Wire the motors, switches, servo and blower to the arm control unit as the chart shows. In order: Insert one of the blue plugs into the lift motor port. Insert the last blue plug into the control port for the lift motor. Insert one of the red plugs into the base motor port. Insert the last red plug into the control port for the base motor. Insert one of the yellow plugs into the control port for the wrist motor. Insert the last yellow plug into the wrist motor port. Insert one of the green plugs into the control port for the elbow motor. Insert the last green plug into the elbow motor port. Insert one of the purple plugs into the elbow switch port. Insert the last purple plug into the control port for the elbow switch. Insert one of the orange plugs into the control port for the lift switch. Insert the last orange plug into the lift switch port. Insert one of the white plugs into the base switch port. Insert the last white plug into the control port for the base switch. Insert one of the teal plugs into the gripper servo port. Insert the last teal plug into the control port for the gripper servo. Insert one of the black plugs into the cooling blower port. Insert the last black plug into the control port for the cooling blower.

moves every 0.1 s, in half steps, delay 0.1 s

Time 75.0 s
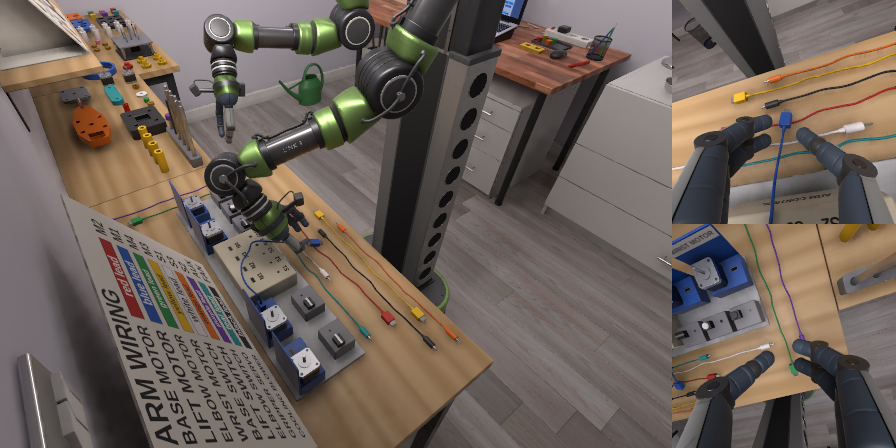C544 R432637476489598486461508592020t500481646i512518647m488518647e513585529 L486662409544579542534528410026t500522645i512479647m488479646e532579425

L531536520490490530500
L521536513494494521500
L508530506497496511500
L501524502
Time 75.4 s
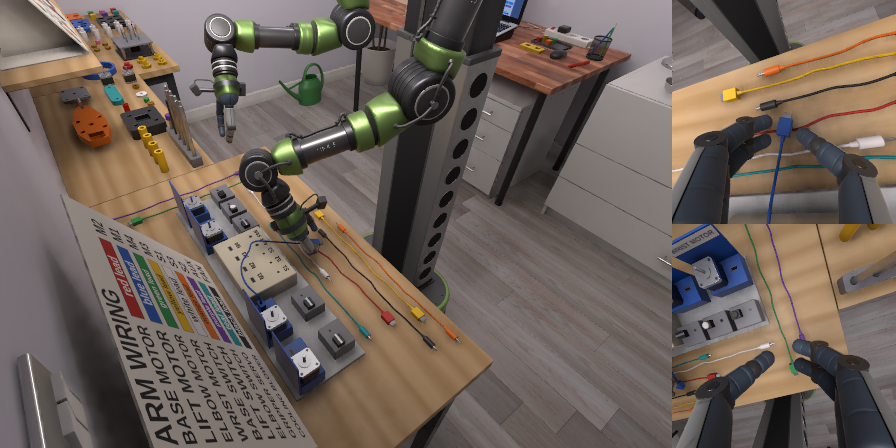C544 R432637476489598486461508592020t500481646i512518647m488518647e513585529 L490668411530587540534529411026t500522645i512479647m488479646e544583429

hold
hold
L502500501
Lt500497501i500505500m500503501
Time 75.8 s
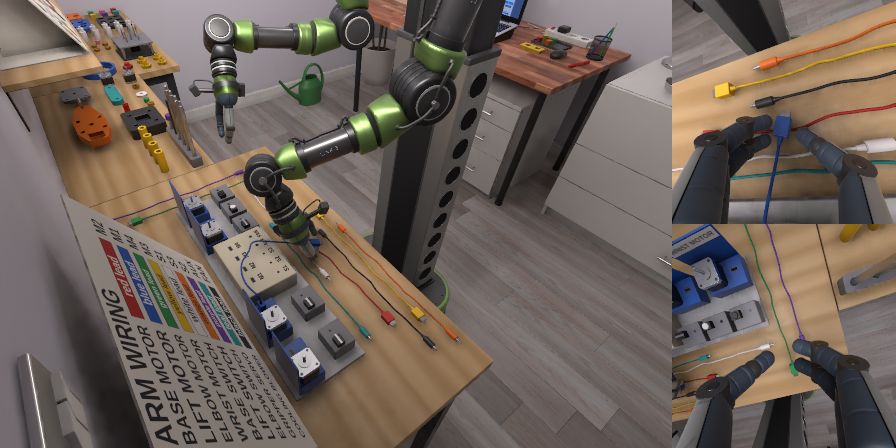C544 R432637476489598486461508592020t500481646i512518647m488518647e513585529 L490670411529587540534530411026t500522645i512479647m488479646e544583429

Lt500496500m500504500
Lt500495500i500506500m500504500
Lt500494500i500506500m500505500
Lt500495500i500506500m500505500
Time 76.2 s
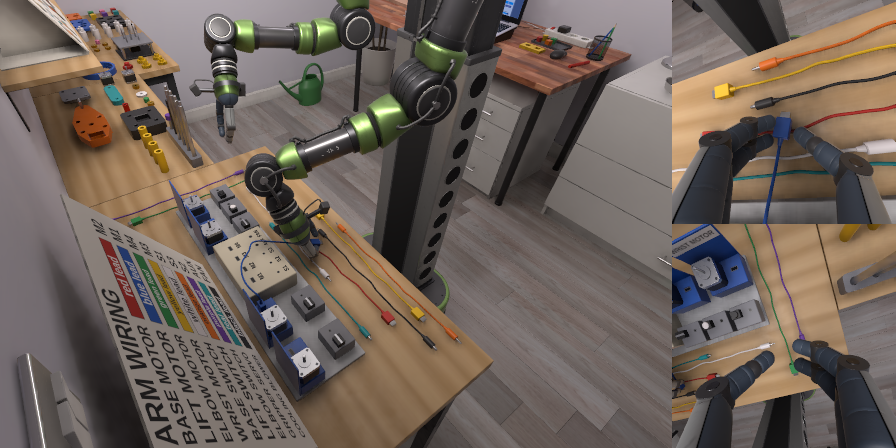C544 R432637476489598486461508592020t500481646i512518647m488518647e513585529 L490670411529587540534530411016t500517645i512485647m488483647e544583429

Lt500495500i500506500m500505500
Lt500495500i500506500m500505500
Lt500500499i500506500m500500499
Lt500490496i500509496m500508497
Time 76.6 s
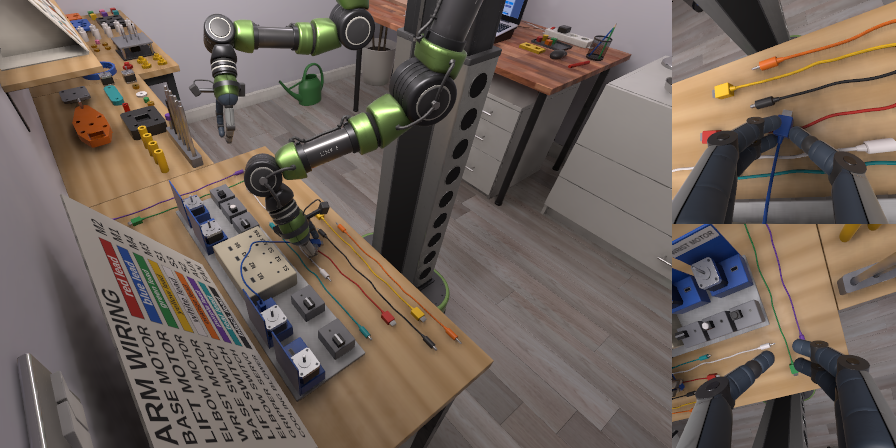C544 R432637476489598486461508592020t500481646i512518647m488518647e513585529 L490670411529587540534530411009t500514646i512489648m488487647e544583429

Lt500479490i500517492m500516493
Lt500472485i500522488m500522490
Li500523488
Lm500522490
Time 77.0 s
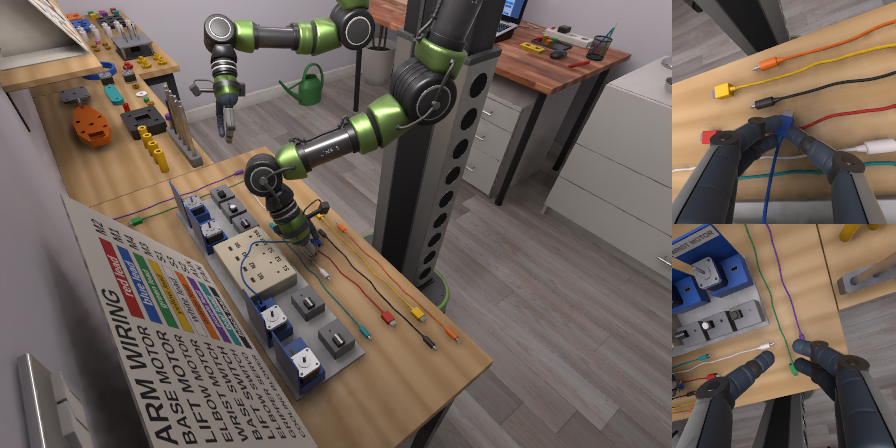C544 R432637476489598486461508592020t500481646i512518647m488518647e513585529 L490670411529587540534530411005t500510644i512489648m488487646e544583429

hold
L502498501
L502490501
L501482502
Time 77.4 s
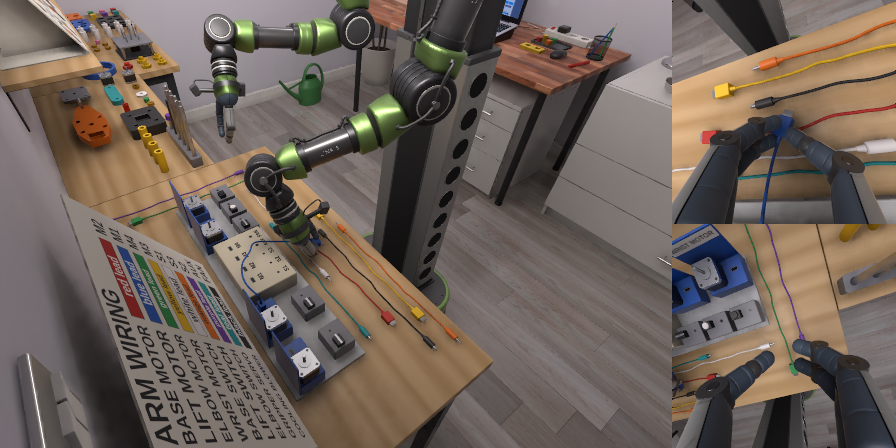C544 R432637476489598486461508592020t500481646i512518647m488518647e513585529 L490670411529587540534530411005t500509643i512489648m488486647e544583429

L500468500
L502458501
L502460501
L502468501
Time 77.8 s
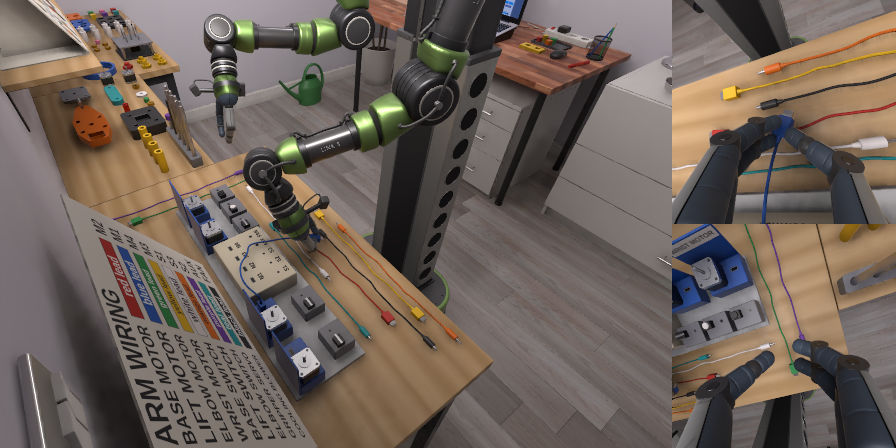C544 R432637476489598486461508592020t500481646i512518647m488518647e513585529 L490663411529587540534529411005t500509643i512489648m488486647e547584429

hold
hold
hold
hold
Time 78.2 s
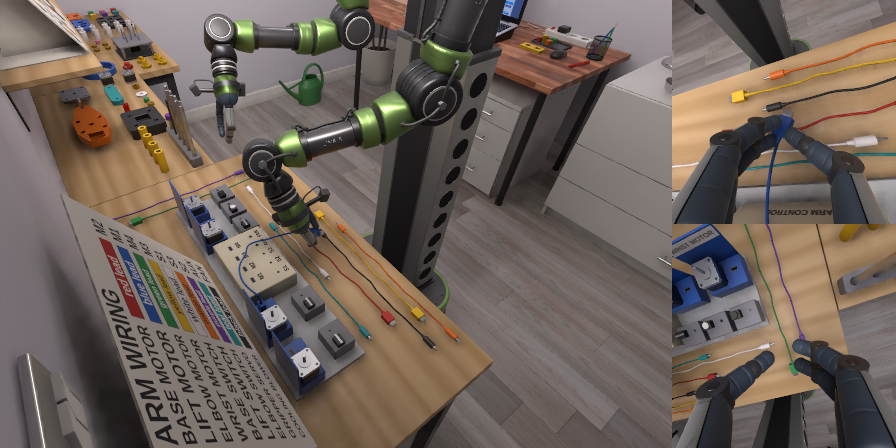C544 R432637476489598486461508592020t500481646i512518647m488518647e513585529 L490661411529587540534530411005t500509643i512489648m488486647e547584430

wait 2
L502506501
L502516499
L500530500
L500538500
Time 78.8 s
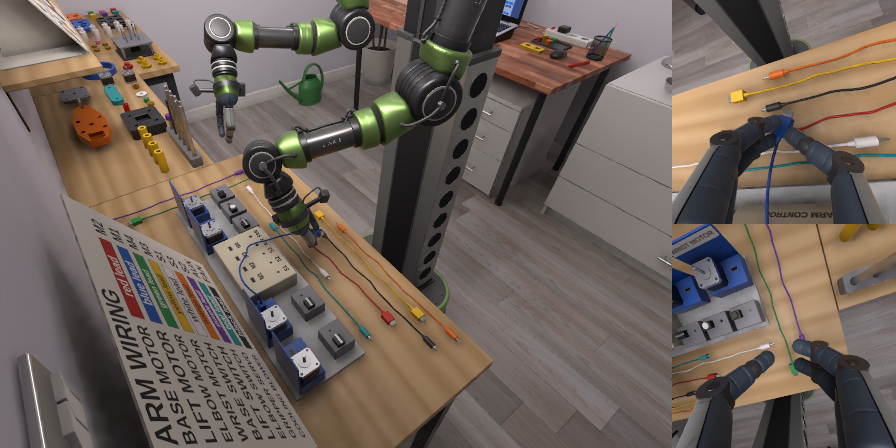C544 R432637476489598486461508592020t500481646i512518647m488518647e513585529 L490663411529587540534530411005t500509643i512489648m488486647e546584429

L501536502
L502528501t500478488i500523488
L502516501t500485492i500516491m500517492
Lt500501499i500502496m500504497
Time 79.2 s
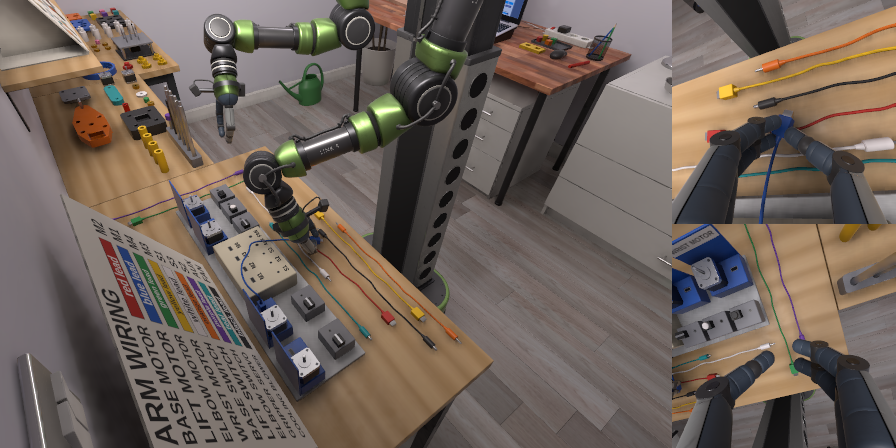C544 R432637476489598486461508592020t500481646i512518647m488518647e513585529 L490670411529587540534530411005t500509643i512489648m488486647e544583429

Lt500512502i500492498m500494499
Lt500514503i500490499m500493500
Lt500513502i500490500m500492500
Lt500506501i500495500m500496500
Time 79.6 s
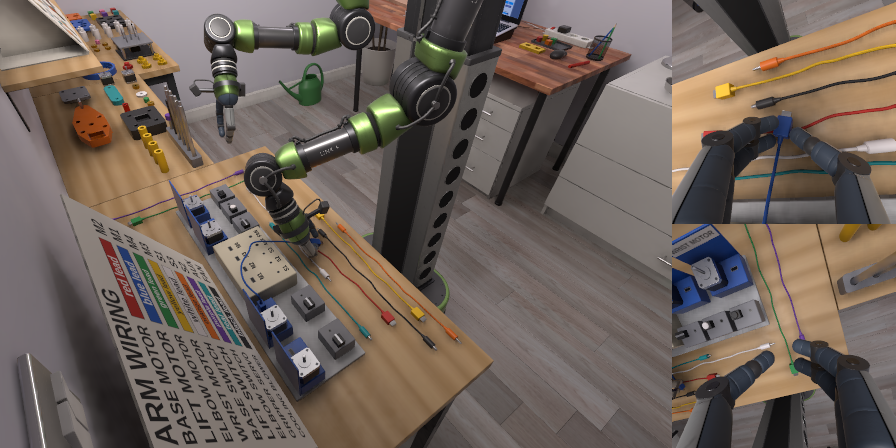C544 R432637476489598486461508592020t500481646i512518647m488518647e513585529 L490670412529587540534530411025t500522645i512480646m488480647e544583429

Lt500501500
Lt500499500
hold
Lt500499500
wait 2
L502500499504502499500
L503500497510504499500
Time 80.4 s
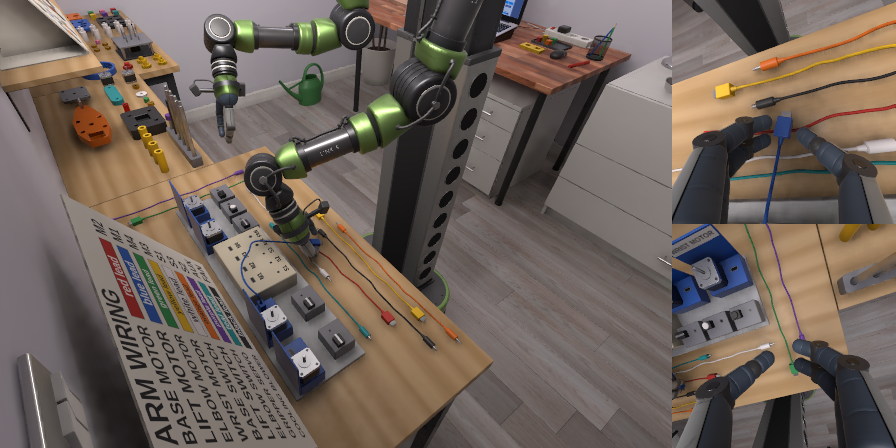C544 R432637476489598486461508592020t500481646i512518647m488518647e513585529 L490670412529587540534530411026t500522645i512479646m488479646e544583428

L501500496513506500500
L501500496513506502500
L502500499509506501500
hold
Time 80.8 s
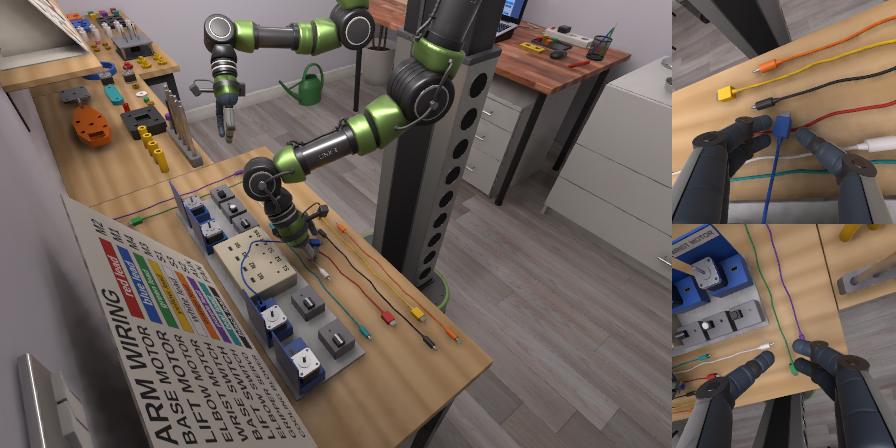C544 R432637476489598486461508592020t500481646i512518647m488518647e513585529 L490670411531583546531537412026t500521645i512479646m488479646e542583427

L502500501
hold
Lt500497500i500503500m500503500
Lt500496500i500504500m500504500
Lt500496500
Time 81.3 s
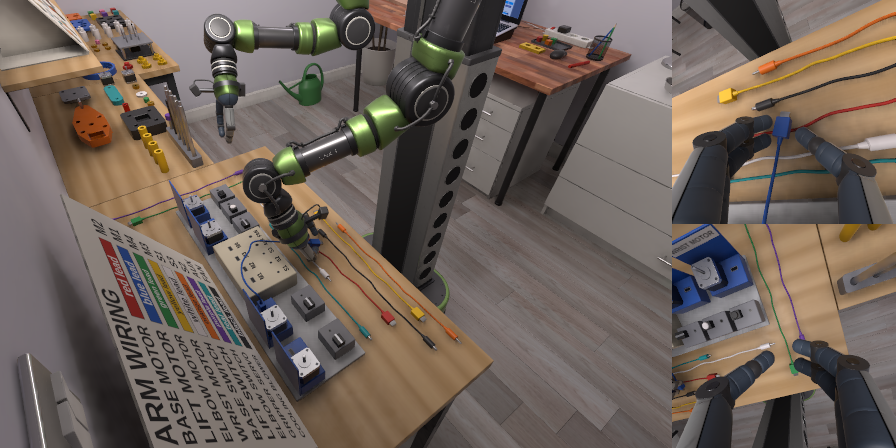C544 R432637476489598486461508592020t500481646i512518647m488518647e513585529 L490670411531583546530537412022t500519645i512481646m488481646e542583427

Lt500496500i500504500m500504500
Lt500496500i500504500m500504500
Lt500496500i500504500m500504500
Lt500496500i500504500m500504500
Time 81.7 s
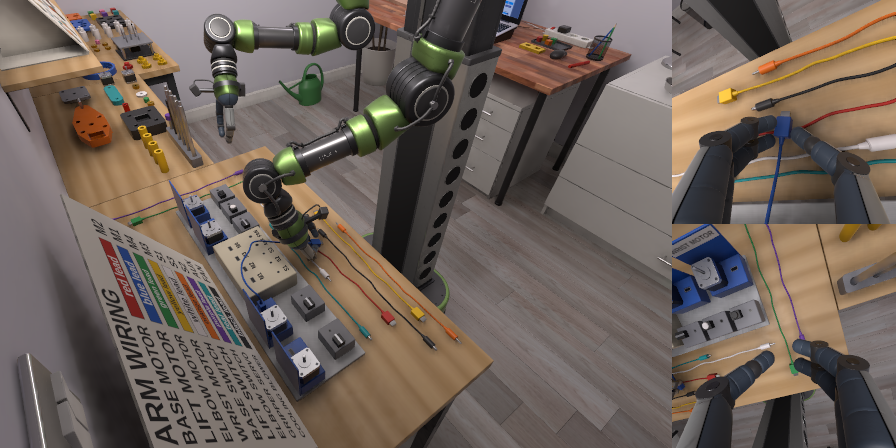C544 R432637476489598486461508592020t500481646i512518647m488518647e513585529 L490670411531583546530537412012t500514645i512486646m488485646e542583427

Lt500496500i500504500m500504500
Lt500496500i500504500m500504500
Lt500501500i500504500m500500501
Lt500501500i500504500m500499500
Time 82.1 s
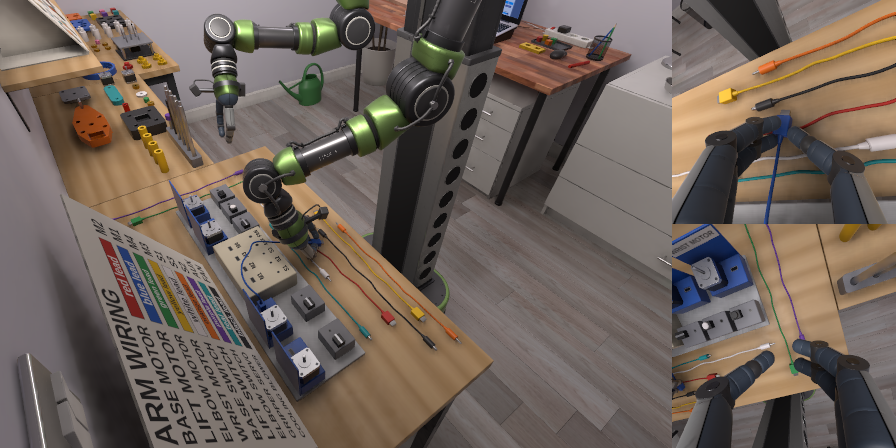C544 R432637476489598486461508592020t500481646i512518647m488518647e513585529 L490670411531583546530537412007t500512646i512489646m488487647e542583427

Li500504501
Li500504500m500500499
Li500505500
Li500506500
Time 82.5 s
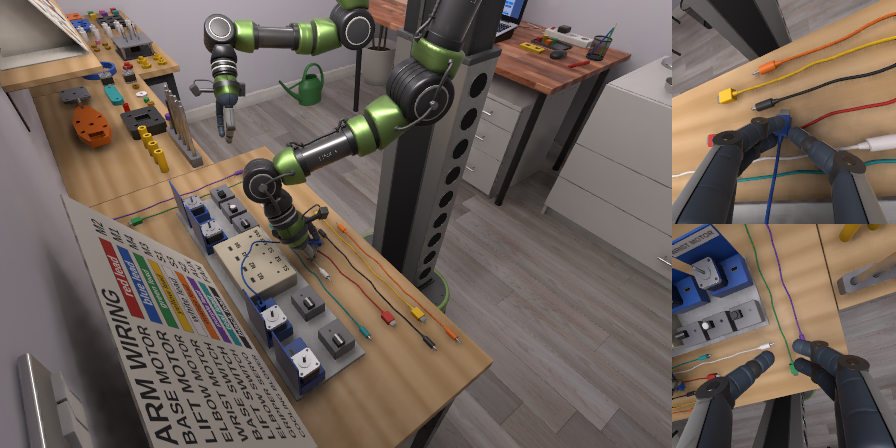C544 R432637476489598486461508592020t500481646i512518647m488518647e513585529 L490670411531583546530537412006t500513646i512494647m488486646e542583427

Lt500494498i500504498m500504499
Lt500486494i500509495m500511496
hold
Lt500487494i500507496m500513495
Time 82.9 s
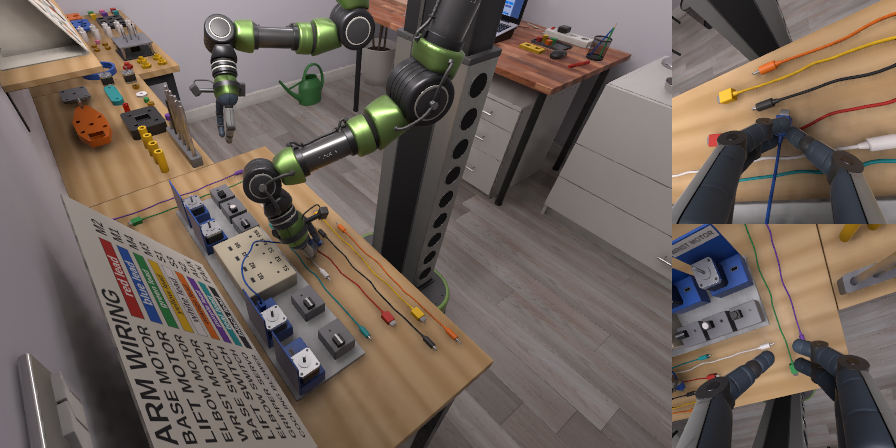C544 R432637476489598486461508592020t500481646i512518647m488518647e513585529 L490670411531583546530537412000t500509644i512499644m488487647e542583427

Lt500486493i500509496m500515494
Lt500484492i500510495m500516493
Lt500483491i500511495m500517493
L502498499t500481489i500512493m500520491
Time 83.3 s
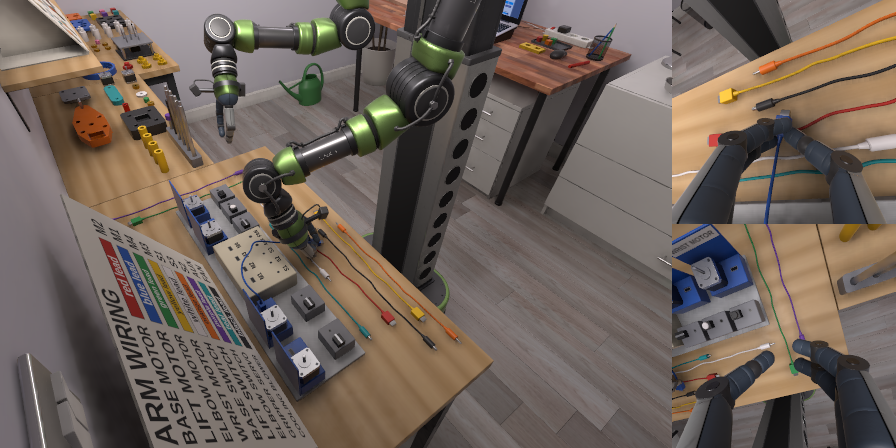C544 R432637476489598486461508592020t500481646i512518647m488518647e513585529 L490670411531583546530537412000t500508643i512500644m488486647e542583427

L502492499t500479488i500514493m500522490
L502484501t500479487i500514492
L502470501t500480488
L502458501m500523489
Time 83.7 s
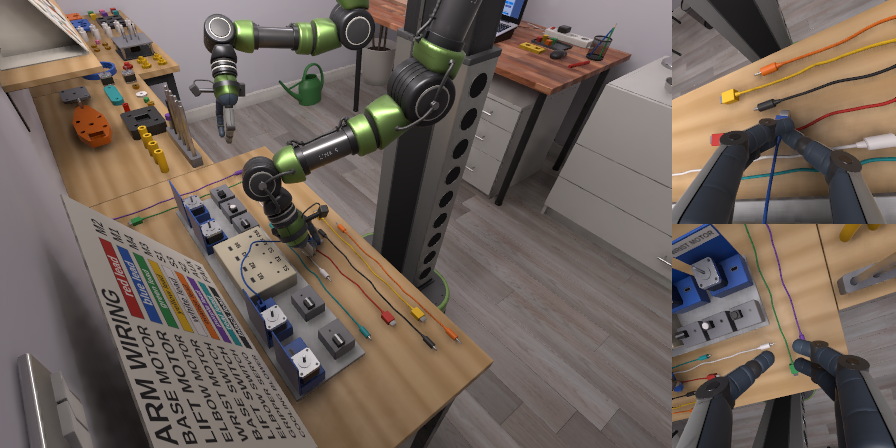C544 R432637476489598486461508592020t500481646i512518647m488518647e513585529 L490667411531583546530537412000t500505642i512502643m488485648e544583428

L500458500i500512493
L502468501t500484491i500511494m500522490
L502482501t500489495i500507497m500517493
hold
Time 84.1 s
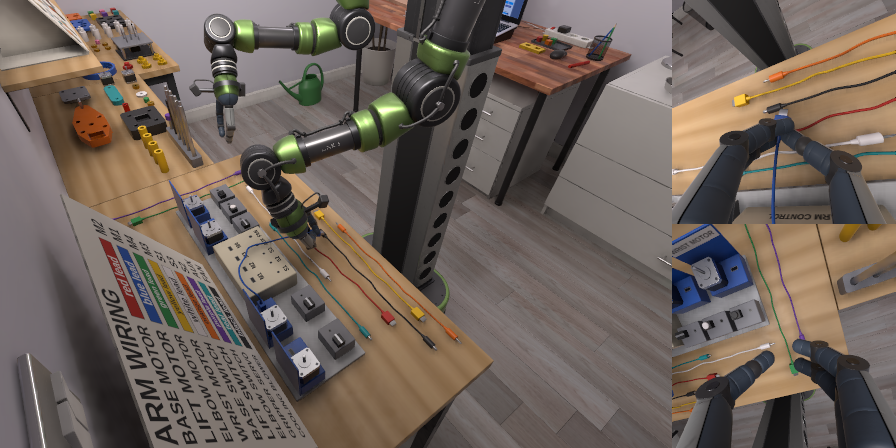C544 R432637476489598486461508592020t500481646i512518647m488518647e513585529 L490661411531583546530537412000t500505642i512502643m488486648e546583428

hold
Lt500488494m500517492
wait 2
L501500498497500505500
L498502494495500512500
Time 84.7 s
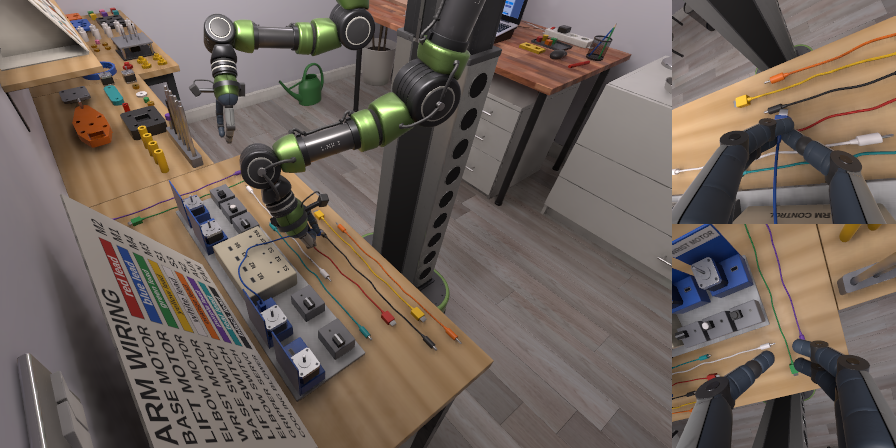C544 R432637476489598486461508592020t500481646i512518647m488518647e513585529 L490661411531583546530537412000t500506642i512502643m488486648e546584428

L497502490491500524500
L493500485487498533500
L494490481482498545500
L491478478478498553500
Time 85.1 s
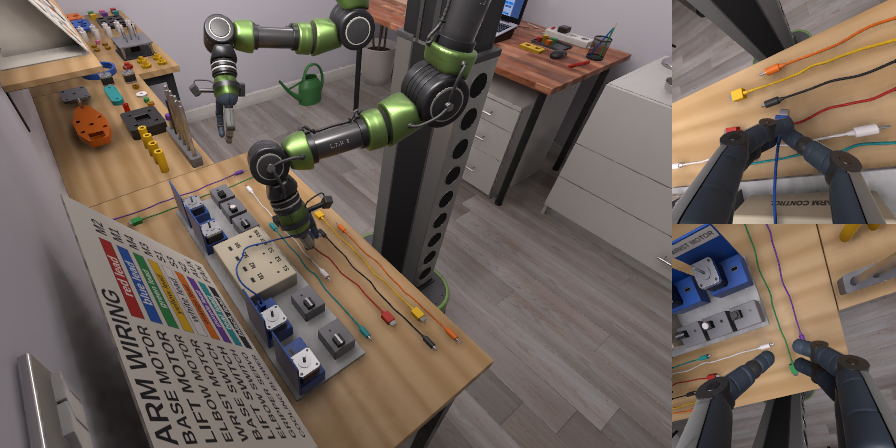C544 R432637476489598486461508592020t500481646i512518647m488518647e513585529 L489662409518590541525536410000t500506642i512502643m488486648e555585431

L489458478476500558500t500486493i500508496m500518492
L487444477474500560500t500484491i500510494m500520490
L483434472474498560500t500482489i500512493m500522489
L477436465476496560500t500481489i500513493m500523489
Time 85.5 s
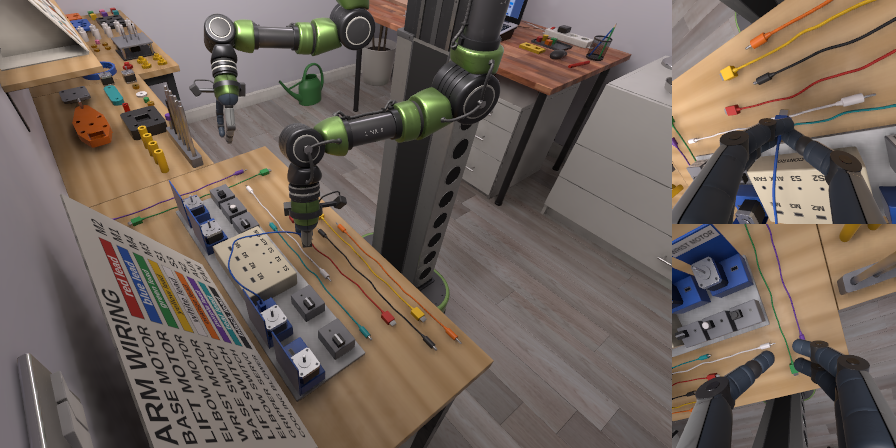C544 R432637476489598486461508592020t500481646i512518647m488518647e513585529 L485654404485595527513530405000t500506642i512502643m488486648e573585438

L466444452476496560500
L458458439476494560500
L451476427478492559500
L446490418478492559500
